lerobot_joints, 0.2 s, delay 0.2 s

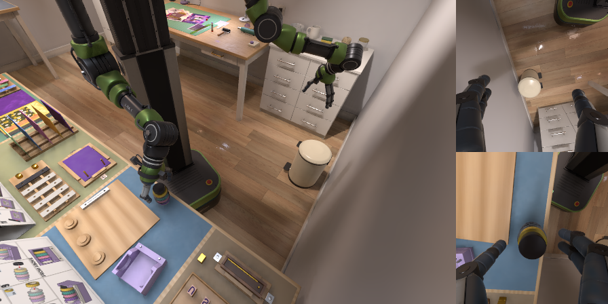R joints -9 -5 90 -38 -78 -106, 430 -232 95, -10 -2 -99, -49 87 3, 84, tips 0 -51 145, 12 50 146, -12 50 147. L joints 41 33 51 -27 -113 -45, 443 594 168, 0 0 -100, -100 0 0, 126, tips 0 75 145, 12 -74 147, -12 -74 147. Torso joints 843. Base. Camera 882 -278 761, -51 40 -76, 59 81 3
{"right_j1.pos": -9.2, "right_j2.pos": -5.4, "right_j3.pos": 90.4, "right_j4.pos": -38.5, "right_j5.pos": -77.6, "right_j6.pos": -106.3, "right_grip.pos": 66, "right_thumb_x.pos": 0.0, "right_thumb_y.pos": -50.9, "right_thumb_z.pos": 145.4, "right_index_x.pos": 11.5, "right_index_y.pos": 49.8, "right_index_z.pos": 146.3, "right_middle_x.pos": -11.5, "right_middle_y.pos": 49.7, "right_middle_z.pos": 146.8, "left_j1.pos": 40.8, "left_j2.pos": 32.6, "left_j3.pos": 50.8, "left_j4.pos": -27.2, "left_j5.pos": -113.4, "left_j6.pos": -45.0, "left_grip.pos": 100, "left_thumb_x.pos": 0.0, "left_thumb_y.pos": 75.2, "left_thumb_z.pos": 145.4, "left_index_x.pos": 11.5, "left_index_y.pos": -74.1, "left_index_z.pos": 146.5, "left_middle_x.pos": -11.5, "left_middle_y.pos": -74.1, "left_middle_z.pos": 146.5, "t1.pos": 842.7, "forward.pos": 0.0, "left.pos": 0.0, "turn_left.pos": 0.0}

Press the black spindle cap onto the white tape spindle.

{"right_j1.pos": -12.0, "right_j2.pos": -3.8, "right_j3.pos": 86.8, "right_j4.pos": -40.7, "right_j5.pos": -74.7, "right_j6.pos": -118.1, "right_grip.pos": 67, "right_thumb_x.pos": 0.0, "right_thumb_y.pos": -51.5, "right_thumb_z.pos": 145.4, "right_index_x.pos": 11.5, "right_index_y.pos": 49.4, "right_index_z.pos": 146.2, "right_middle_x.pos": -11.5, "right_middle_y.pos": 49.8, "right_middle_z.pos": 146.7, "left_j1.pos": 40.8, "left_j2.pos": 32.6, "left_j3.pos": 50.8, "left_j4.pos": -27.2, "left_j5.pos": -113.4, "left_j6.pos": -45.0, "left_grip.pos": 100, "left_thumb_x.pos": 0.0, "left_thumb_y.pos": 75.2, "left_thumb_z.pos": 145.4, "left_index_x.pos": 11.5, "left_index_y.pos": -74.1, "left_index_z.pos": 146.5, "left_middle_x.pos": -11.5, "left_middle_y.pos": -74.1, "left_middle_z.pos": 146.5, "t1.pos": 842.7, "forward.pos": 0.2, "left.pos": 0.0, "turn_left.pos": 0.0}
